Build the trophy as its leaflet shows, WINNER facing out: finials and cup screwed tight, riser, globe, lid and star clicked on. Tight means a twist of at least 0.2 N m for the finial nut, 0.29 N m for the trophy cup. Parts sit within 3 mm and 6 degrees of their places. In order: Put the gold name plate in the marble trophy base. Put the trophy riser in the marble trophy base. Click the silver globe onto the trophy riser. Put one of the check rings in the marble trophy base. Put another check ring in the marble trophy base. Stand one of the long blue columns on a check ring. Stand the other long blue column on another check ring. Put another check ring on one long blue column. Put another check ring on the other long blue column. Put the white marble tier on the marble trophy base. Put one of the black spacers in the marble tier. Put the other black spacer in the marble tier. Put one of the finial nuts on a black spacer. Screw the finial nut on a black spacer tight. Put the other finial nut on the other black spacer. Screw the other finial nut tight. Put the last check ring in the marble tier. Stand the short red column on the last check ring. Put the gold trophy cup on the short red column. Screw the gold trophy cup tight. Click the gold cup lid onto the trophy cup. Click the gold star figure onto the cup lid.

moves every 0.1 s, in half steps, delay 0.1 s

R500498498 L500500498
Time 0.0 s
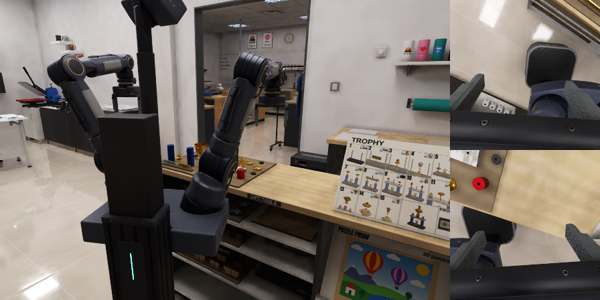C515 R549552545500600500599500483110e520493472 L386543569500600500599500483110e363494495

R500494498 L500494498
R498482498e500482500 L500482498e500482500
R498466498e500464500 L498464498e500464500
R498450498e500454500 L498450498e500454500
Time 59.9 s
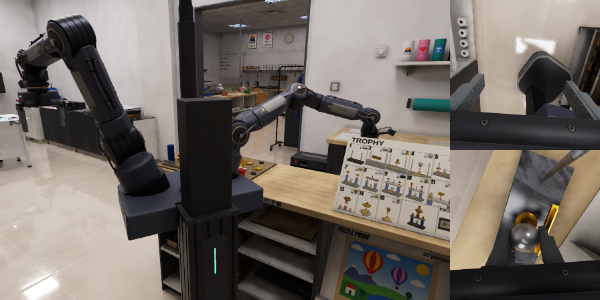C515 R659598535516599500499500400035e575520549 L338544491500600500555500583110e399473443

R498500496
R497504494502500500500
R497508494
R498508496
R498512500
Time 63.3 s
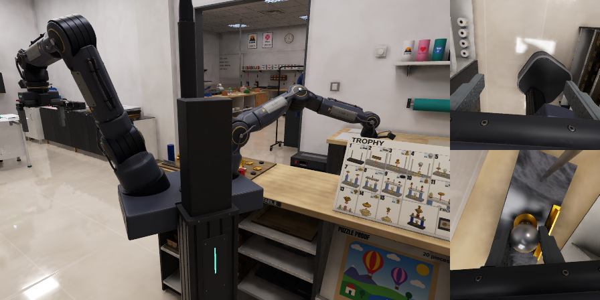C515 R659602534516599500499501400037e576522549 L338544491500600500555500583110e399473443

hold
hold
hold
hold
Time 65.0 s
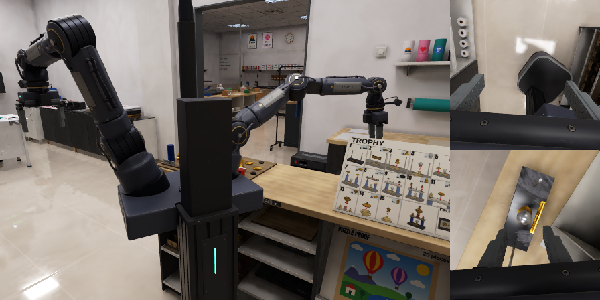C515 R659566533516599500499501400049e572510544 L338544491500600500555500583110e399473443

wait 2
B497499500
B489494500
B478488499
B466481498
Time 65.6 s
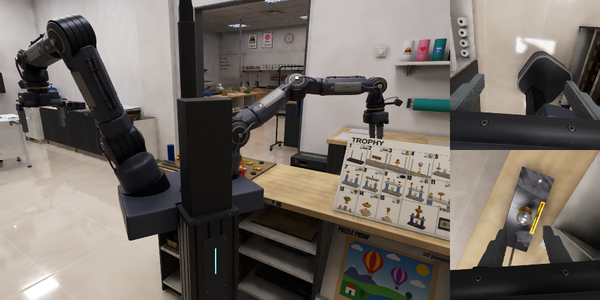C515 R660566533516599500499500400049e574510543 L339544490500600500555500583110e400473442

B456476497
B449473497
B443470497
B443469497
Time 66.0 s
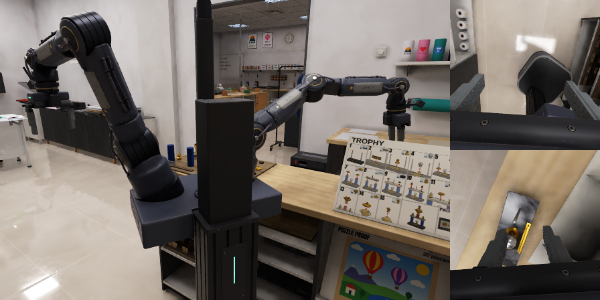C515 R679567518516599500498501400049e596510527 L358544477500600500556500583110e421473428

B443469497
B448472497
B455476498
B463480498
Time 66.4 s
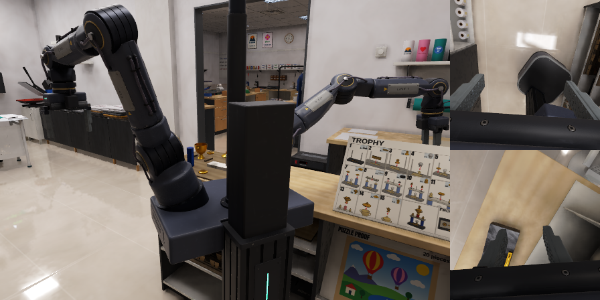C515 R699567502515599500497501400049e612510515 L377544465500600500557500582110e437473417

B474486499
B487493499
hold
hold
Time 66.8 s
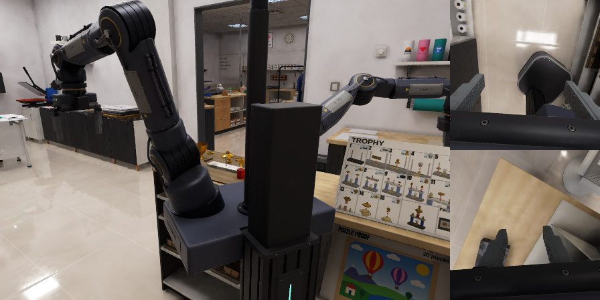C515 R709567494515599500497501400049e622510507 L388544457499600500557500582110e447473409

hold
hold
hold
hold
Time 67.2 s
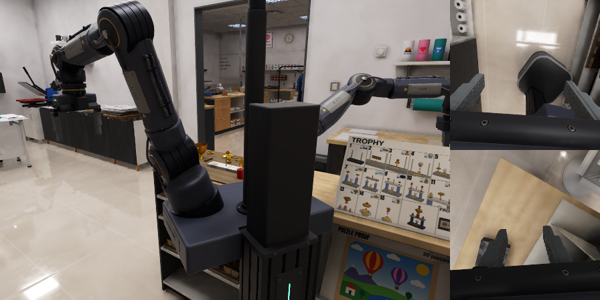C515 R709567494516599500497501400049e622510507 L387544458500600500557500582110e447473409

hold
R483476509
R464456519
R437450534500494496500
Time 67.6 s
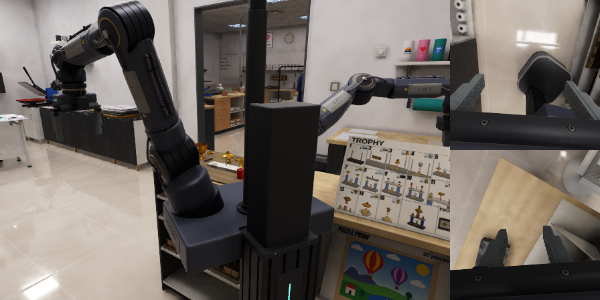C515 R707564495516599500497501400049e619507508 L387544458500600500557500582110e447473409

R414462544500490496500
R401472551499488494500
R397480553499488494500
R397484555501486494500
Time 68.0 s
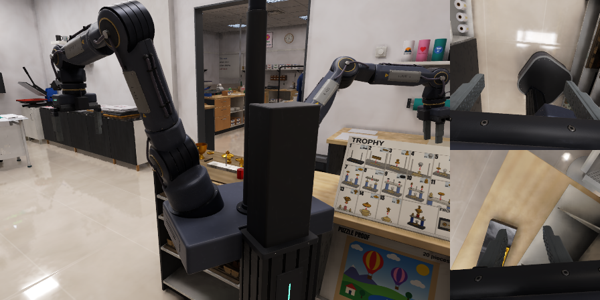C515 R690557505520598501504500400049e598488512 L387544458500600500557500582110e447473409

R399488553500486496500
R401494551500488496500e424430405
R401498551500488496500
R399502551500486496500
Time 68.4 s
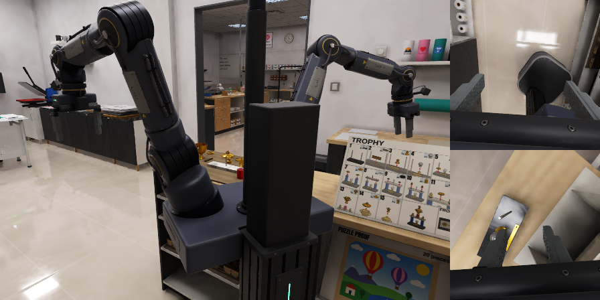C515 R669555516523597504513501401049e582473493 L387544458500600500557500582110e447473409

R397504553501486494514e495484355
R397502553501486494500
R399500553501486494500
R397504555501486494500
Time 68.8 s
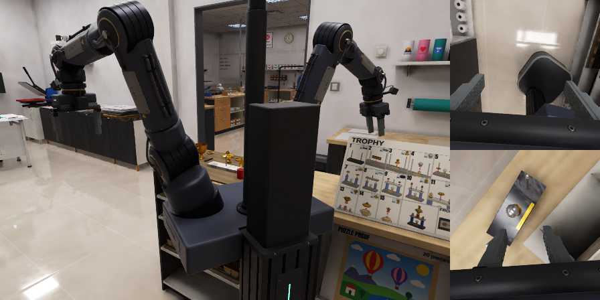C515 R650556525526596506521501402054e581471473 L387544458500600500557500582110e447473409

R397506551503488494500
R397506547502488496500
R397508547502486496500
R397512547502486496500
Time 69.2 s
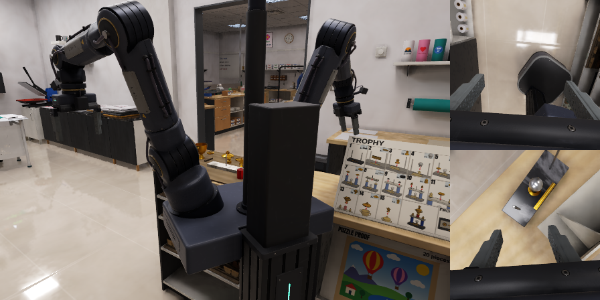C515 R629557536530595510531500405063e580472465 L387544458500600500557500582110e447473409

R393516549503486494500
R395520547503488494500
R400520545502488496500
R398522545502486496500
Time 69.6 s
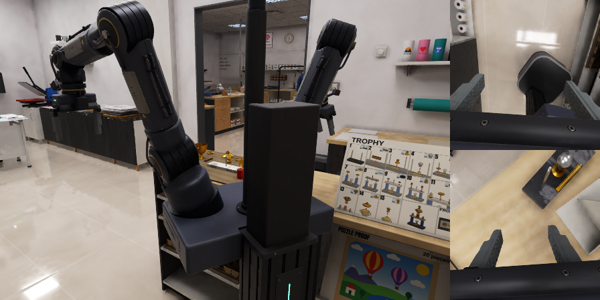C515 R607560546533593515540500408063e581472467 L387544458500600500557500582110e447473409

R396522545502486496500
R394522543502486496500
R390522540502486496500
R390522534504486496500
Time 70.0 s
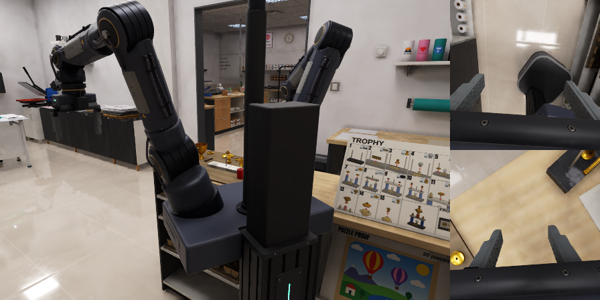C515 R586565555535592519548500412063e582472478 L387544458500600500557500582110e447473409

R391524530504486496500
R391526528505486494500
R397526527505486494500
R393528530504486496500
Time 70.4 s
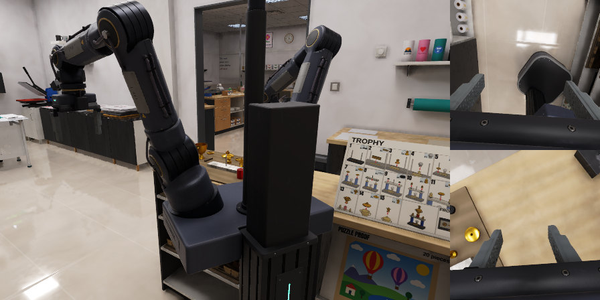C515 R563570562536590525556500417063e580473495 L387544458500600500557500582110e447473409

R393530530504486496500
R393530530504486496500
R395532527504486496500
R393536526504488496500
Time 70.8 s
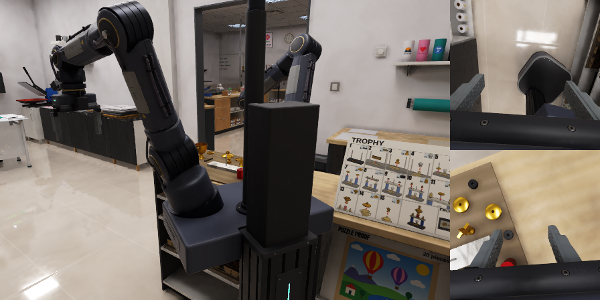C515 R540576568537588531564500423063e569477513 L387544458500600500557500582110e447473409

R389538526504486496500
R389538526504486496500
R395534527504486496500
R397532527504486496500
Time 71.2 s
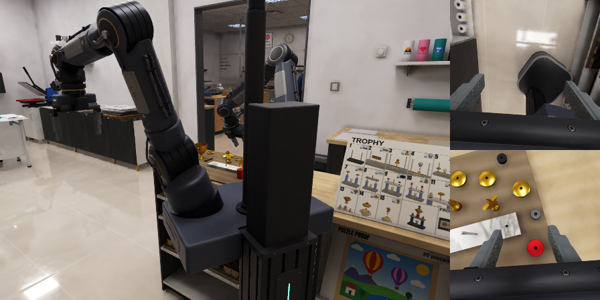C515 R515585574536585537572500430063e548487530 L387544458500600500557500582110e447473409

R399532527504486496500
R399534527506486499500
R403536527506486499500
R401542525506486497500
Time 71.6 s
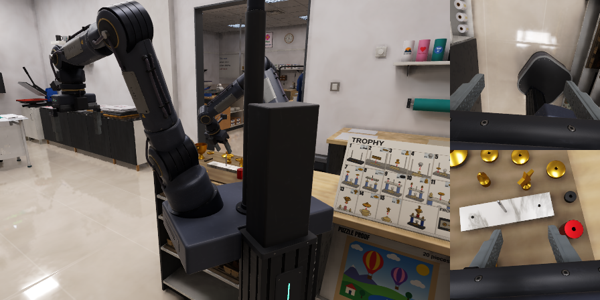C515 R493592580535583543578500438063e530497536 L386544458500600500557500582110e447473409

R404548521506486497500
R416554516504488498500
R435558512
R461552507502496500500
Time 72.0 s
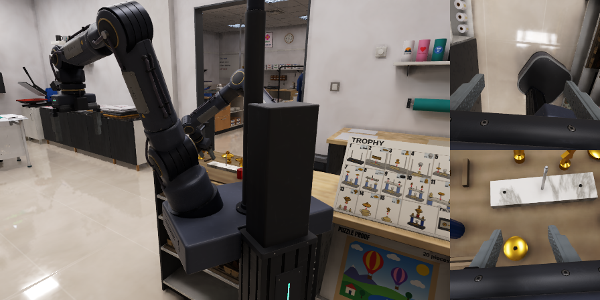C515 R476601584533581548583499444063e517507537 L386544458500600500557500582110e447473409

R482544502e477540510
R496524502
hold
hold
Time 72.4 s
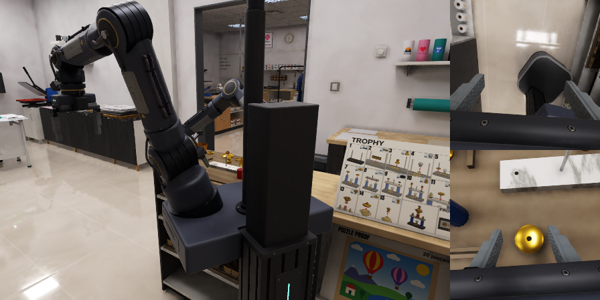C515 R470610585533580549584500445063e511516539 L386544458500600500557500582110e447473409

hold
hold
R504498498
R506500497
R508500497
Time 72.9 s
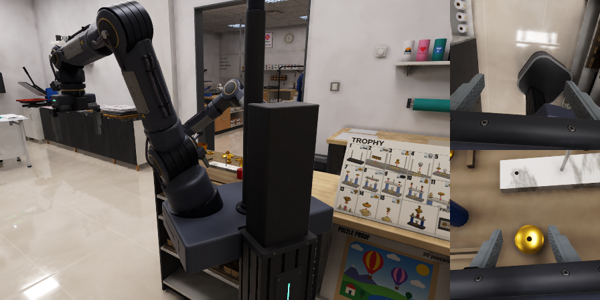C515 R470610585532581550584500445063e511515539 L386544458500600500557500582110e447473409

hold
R504498500
hold
hold
R502508498
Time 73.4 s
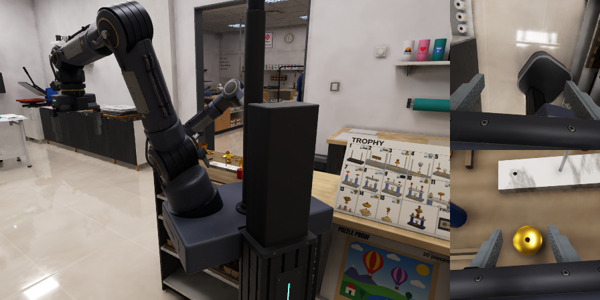C515 R471610585532581550584500445063e512515539 L386544458500600500557500582110e447473409

R504526498500502502500
R504536500
R502534502
R502524500
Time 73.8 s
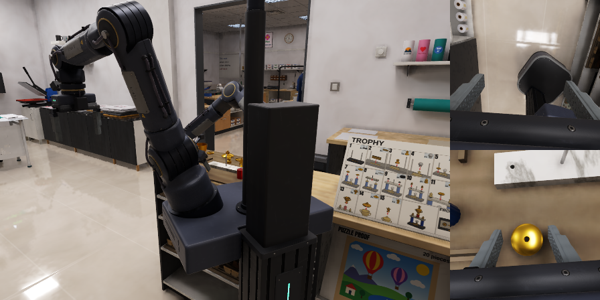C515 R471616585532581549583500444063e511518540 L386544458500600500557500582110e447473409

R502510498
hold
R502498498500500500460
R502498498500500500460
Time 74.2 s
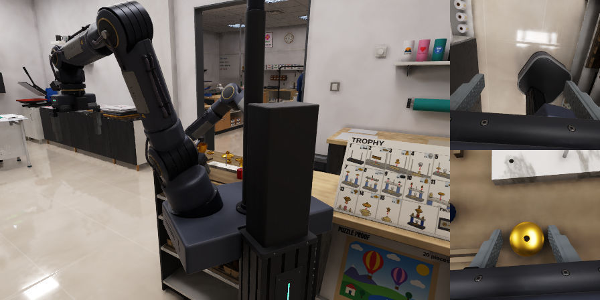C515 R471618585533581549583500444063e509520540 L386544458500600500557500582110e447473409

R502498498500500500460
R502498498500500502460
R502498500500500502460
R502500500500500500490
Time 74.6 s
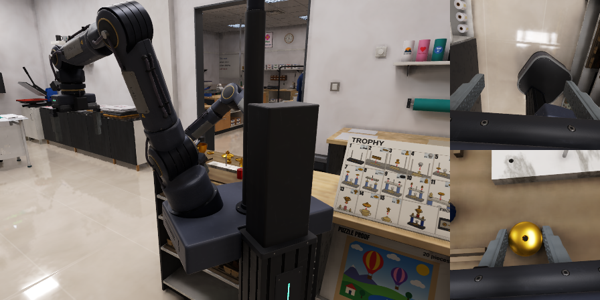C515 R471618585532581549583501444047e510519540 L386544458500600500557500582110e447473409

R502498500500500500490
R502482498500500500490
R504458500
R504446500
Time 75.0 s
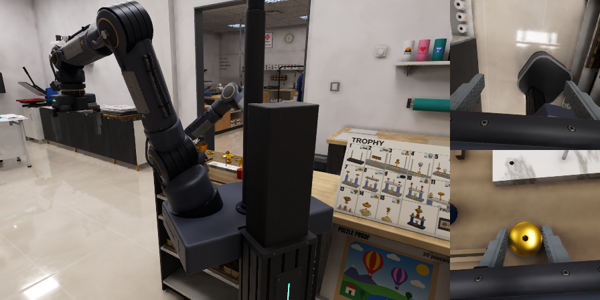C515 R471616585532581549583500444047e510519540 L386544458500600500557500582110e447473409

R504452498
R502470498
hold
R502496500
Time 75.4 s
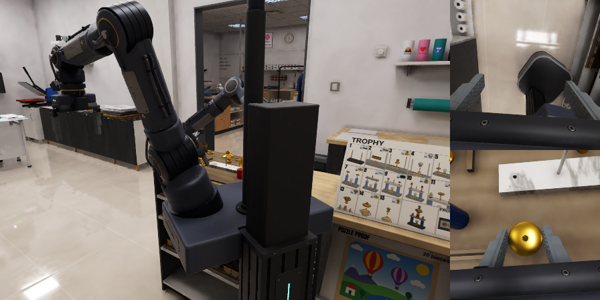C515 R471608585532581549583501445047e512513538 L386544458500600500557500582110e447473409

hold
hold
R516490495
R539476489500502500500
R568464482500512500500e548458500
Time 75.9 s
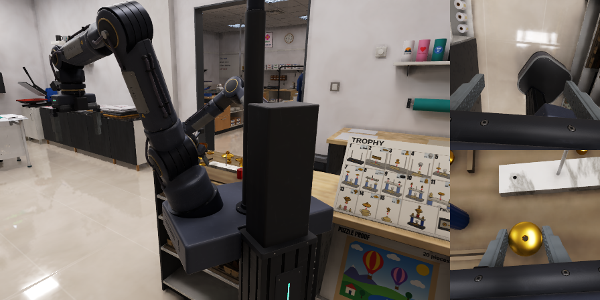C515 R472607585532581549583500444047e513512538 L386544458500600500557500582110e447473409

R595460474500528500500
R611462468500540500500
R618464466500544500500
R619468467498544500500
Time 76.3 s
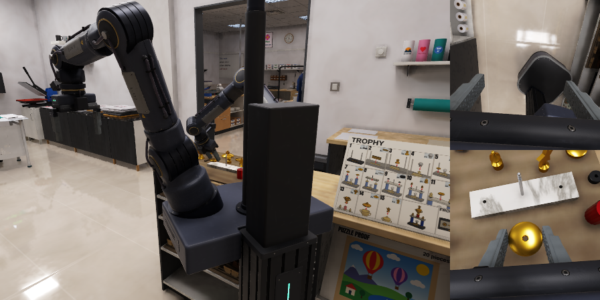C515 R489600580539581543573501432047e524502537 L387544458500600500557500582110e447473409

R616470466498544500500
R614472466498546498500e563466492
R612470464500546498500e565468488
R614468464500544500500
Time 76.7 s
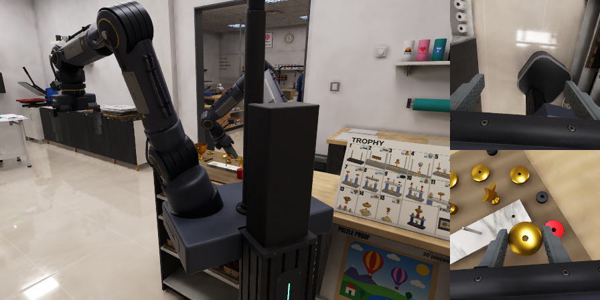C515 R512594574551581529549501413047e537494535 L387544458500600500557500582110e447473409

R616470464500544500500
R618472462498544500500
R618476462498542498500
R618476460500542498500
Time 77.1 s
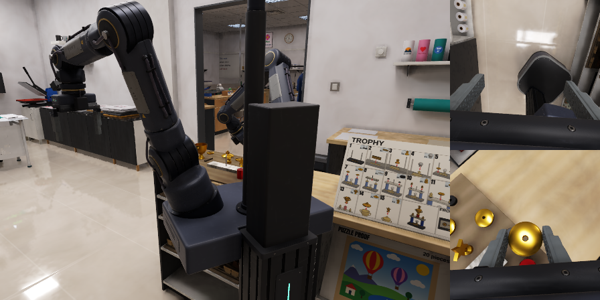C515 R536588566557581512519501402047e551486530 L387544458500600500557500582110e447473409

R612478462500542500500
R612476462500544500500
R610474462500544500500
R610474462500544500500
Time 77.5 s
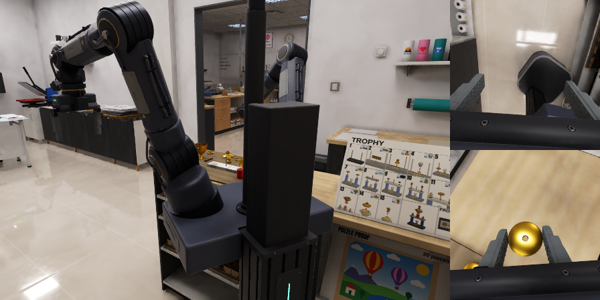C515 R559583559558581494489500401047e564481522 L387544458500600500557500582110e447473409

R605478467498542500500
R609478468498542498500
R612474464500542498500
R612472462500542500500
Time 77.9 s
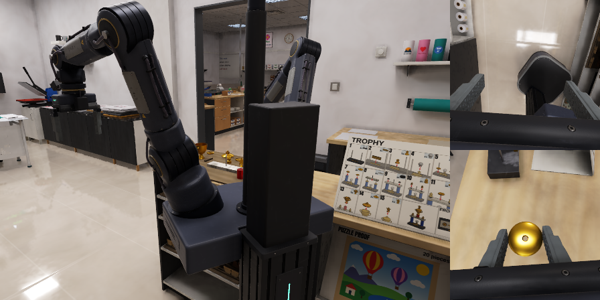C515 R582578552553581476459500409047e573478513 L387544458500600500557500582110e447473409

R605472467500542500500
R605472467500542498500
R606470465500542498500
R604470463500542500500
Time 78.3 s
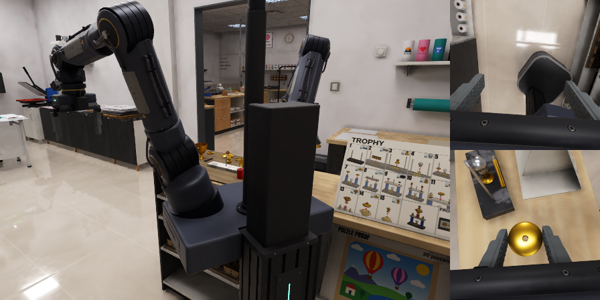C515 R604573545544581461433500426047e579477507 L387544458500600500557500582110e447473409

R606470465500542500500
R605474467500542498500
R603478467500542498500
R603480467500542498500e531524531
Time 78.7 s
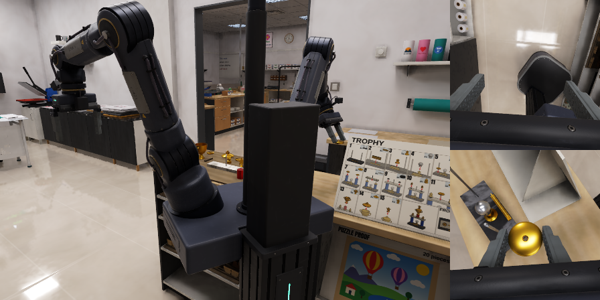C515 R626567538530581449414500449047e582478507 L387544458500600500557500582110e447473409

R603480469500542500500
R607480468500542500500
R610482466500542500500
R608486466498542498500
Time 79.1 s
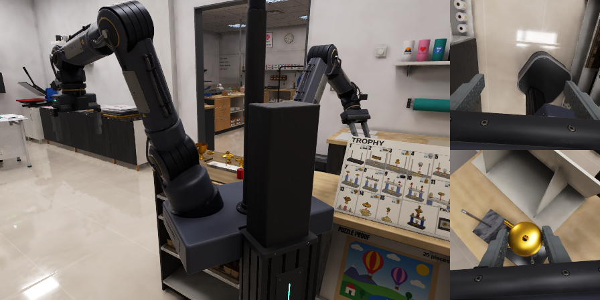C515 R648563532512581443402500478047e589485515 L387544458500600500557500582110e447472409

R610492466498542498500
R599508471500534498500
R583526475500522500500
R552536485500510500500
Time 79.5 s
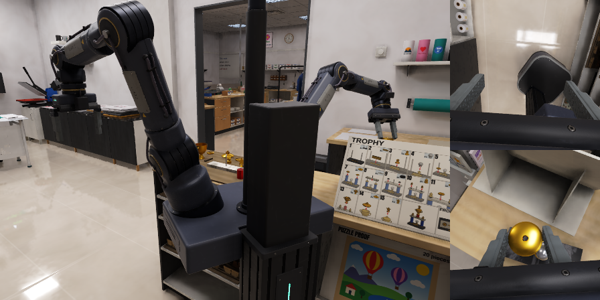C515 R670562526496581441400500507047e605501523 L387544458500600500557500582110e447472409

R523538494
R506528499
hold
hold
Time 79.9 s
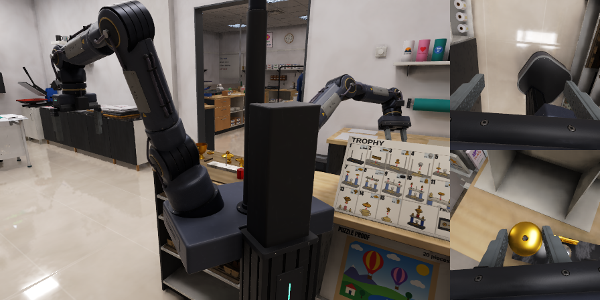C515 R677569524493580441401500512047e612511524 L387544458500600500557500582110e447473409

hold
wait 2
R496498498
R494498497
hold
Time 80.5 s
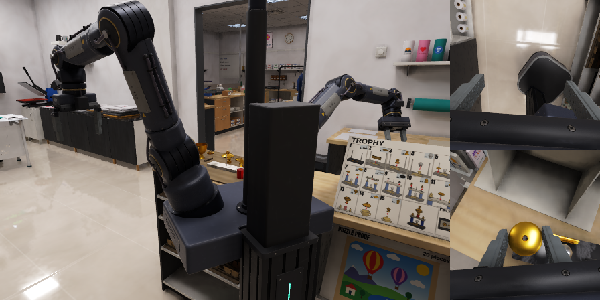C515 R677570524493580441401500512047e612511524 L387544458500600500557500582110e447473409

hold
R498498498
hold
R498500500
R500504502502500498500
R500508502
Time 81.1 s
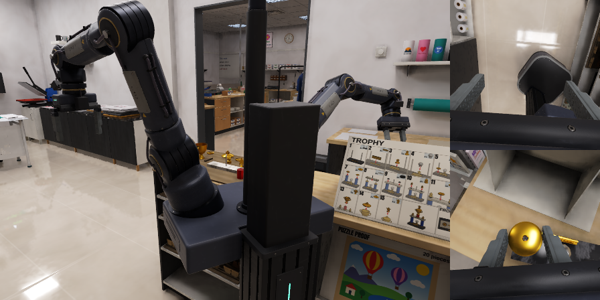C515 R676570524493581441401500512047e611510524 L387544458500600500557500582110e447473409

R500510502
R498510500
R498510498
R498508498
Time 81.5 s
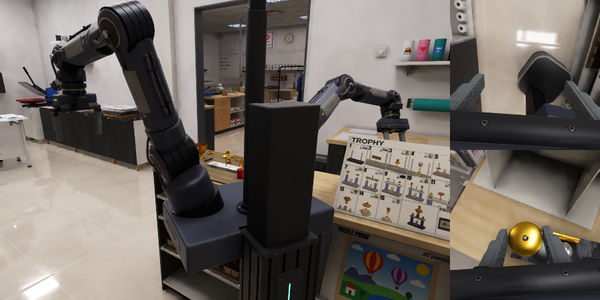C515 R676572524494581442401501512047e611511525 L387544458500600500557500582110e447472409

R500506498
hold
hold
hold
R498526502
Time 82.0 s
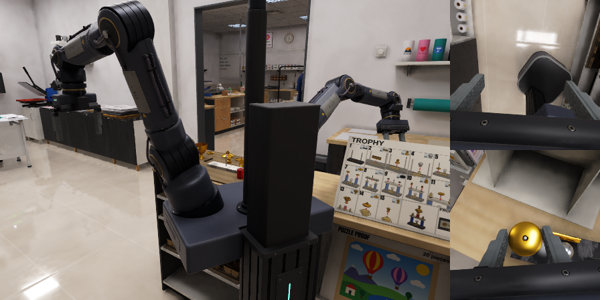C515 R677573524494581442401500512047e611511525 L387544458500600500557500582110e447473409

R496558504
R498584502
R498594500
R496602496
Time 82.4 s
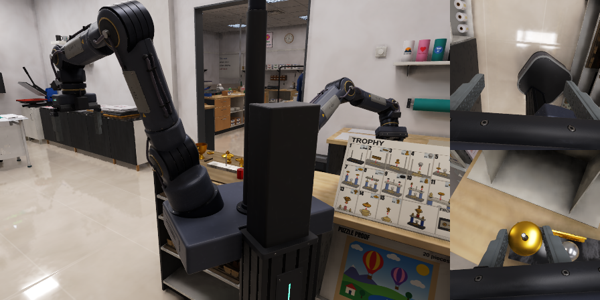C515 R676583525494581441401501512047e612515526 L387544458500600500557500582110e447472409

R496600496e517542508
R496592496e518544506
R496580498
R498560498
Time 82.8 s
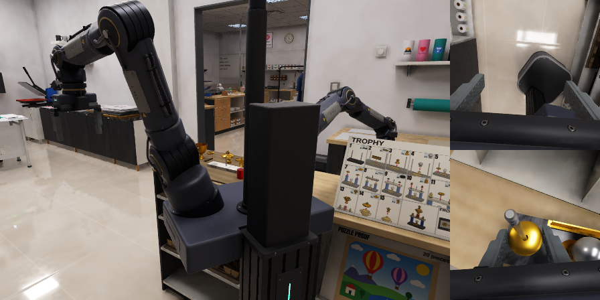C515 R676603524494581442401501512047e615523528 L387544458500600500557500582110e447472409

R496538498
R496518498
hold
hold
